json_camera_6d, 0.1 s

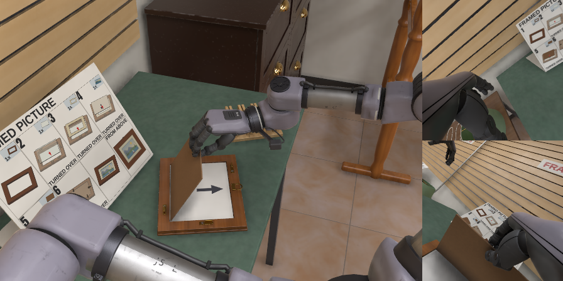R -30 27 1053, -62 65 44, -76 -37 -53, 0, tips 15 39 124, 21 53 125, 5 52 124, -11 50 121, -29 49 109. L -262 253 565, 1 78 62, 94 20 -26, 96, tips 15 12 123, 26 -105 124, 5 -106 125, -16 -106 122, -40 -102 103. Camera 1667, -1 -78 -62
{"right": {"position": [-0.030, 0.027, 1.053], "rotation": [0.183, 0.669, -0.720, -0.762, -0.367, -0.534], "gripper": 0.000, "thumb": [0.015, 0.039, 0.124], "index": [0.021, 0.053, 0.125], "middle": [0.005, 0.052, 0.124], "ring": [-0.011, 0.050, 0.121], "little": [-0.029, 0.049, 0.109]}, "left": {"position": [-0.262, 0.253, 0.565], "rotation": [0.330, -0.591, 0.736, 0.944, 0.200, -0.263], "gripper": 0.096, "thumb": [0.015, 0.012, 0.123], "index": [0.026, -0.105, 0.124], "middle": [0.005, -0.106, 0.125], "ring": [-0.016, -0.106, 0.122], "little": [-0.040, -0.102, 0.103]}}

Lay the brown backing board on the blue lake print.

{"right": {"position": [-0.029, 0.028, 1.054], "rotation": [0.182, 0.677, -0.713, -0.756, -0.368, -0.541], "gripper": 0.000, "thumb": [0.015, 0.050, 0.120], "index": [0.020, 0.045, 0.122], "middle": [0.005, 0.049, 0.122], "ring": [-0.011, 0.048, 0.120], "little": [-0.028, 0.050, 0.110]}, "left": {"position": [-0.262, 0.253, 0.565], "rotation": [0.330, -0.591, 0.736, 0.944, 0.200, -0.263], "gripper": 0.096, "thumb": [0.015, 0.012, 0.123], "index": [0.026, -0.105, 0.124], "middle": [0.005, -0.106, 0.125], "ring": [-0.016, -0.106, 0.122], "little": [-0.040, -0.102, 0.103]}}
